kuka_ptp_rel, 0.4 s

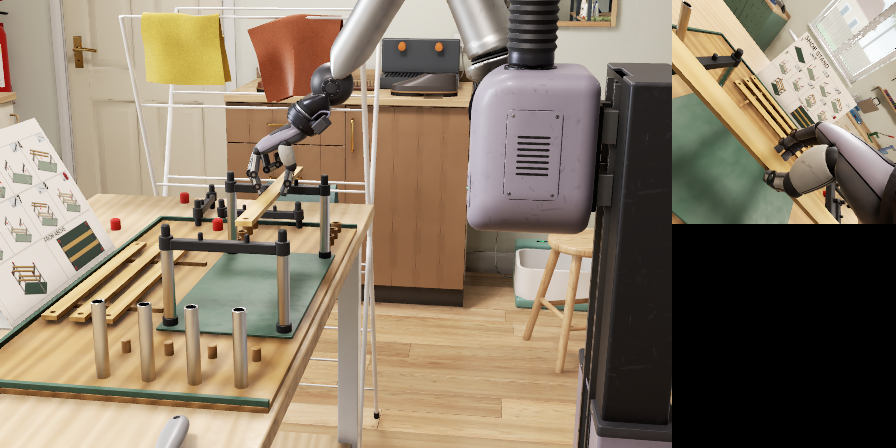R joints 163 8 -8 132 -17 7 7, 450 -198 193, 1 0 -100, 100 0 1, 22, tips 12 22 104, 20 56 105, 5 57 105, -8 36 47. Torso joints 838. Base. Camera 114 1261 556, 15 -95 -27, -99 -15 0

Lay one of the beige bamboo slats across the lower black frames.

PTP_REL {A1 -0.04, A2 0.11, A3 -0.13, A4 0.13, A5 -0.08, A6 0.21, A7 -0.07}
GRIP(7.1)
